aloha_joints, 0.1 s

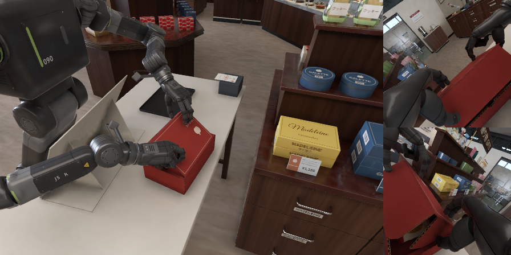R joints 29 44 -54 110 32 -33 30, 451 -76 913, 20 35 -91, 79 49 37, 51, tips 15 14 125, 24 79 125, 6 80 125, -10 40 66, -21 39 59. L joints 45 51 -69 124 23 -54 54, 422 102 956, 18 -16 -97, -88 43 -23, 66, tips 15 -5 125, 24 -86 125, 7 -86 125, -10 -40 65, -22 -39 60. Torso joints 389. Base. Camera 667 -560 1470, -22 75 -62, 96 29 1
[0.790, 0.885, -1.207, 2.170, 0.410, -0.950, 0.939, 0.68, 0.015, -0.005, 0.125, 0.024, -0.086, 0.125, 0.007, -0.086, 0.125, -0.010, -0.040, 0.065, -0.022, -0.039, 0.060, 0.503, 0.764, -0.950, 1.921, 0.567, -0.574, 0.526, 0.53, 0.015, 0.014, 0.125, 0.024, 0.079, 0.125, 0.006, 0.080, 0.125, -0.010, 0.040, 0.066, -0.021, 0.039, 0.059, 0.389, 0.000, 0.000, 0.000]

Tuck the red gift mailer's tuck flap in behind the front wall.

[0.784, 0.866, -1.210, 2.132, 0.400, -0.928, 0.930, 0.66, 0.015, -0.007, 0.125, 0.024, -0.086, 0.125, 0.007, -0.086, 0.125, -0.010, -0.040, 0.065, -0.021, -0.039, 0.060, 0.504, 0.765, -0.954, 1.919, 0.572, -0.577, 0.522, 0.50, 0.015, 0.014, 0.125, 0.024, 0.075, 0.125, 0.006, 0.080, 0.125, -0.010, 0.040, 0.065, -0.021, 0.039, 0.060, 0.389, 0.000, 0.000, 0.000]
